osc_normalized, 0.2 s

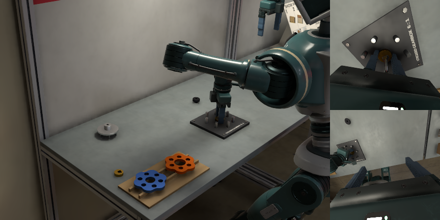R 339 -200 331, -1 0 -100, 0 -100 0, 110. L 346 71 24, -1 0 -100, -76 65 1, 36. Base. Camera -495 1285 818, 61 -65 -46, -72 -69 3

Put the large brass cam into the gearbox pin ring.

[0.000, 0.000, 0.000, 0.000, 0.000, 0.000, -1.00, 0.000, 0.000, 0.000, 0.000, 0.000, 0.000, 0.15, 0.000, 0.000, 0.000]
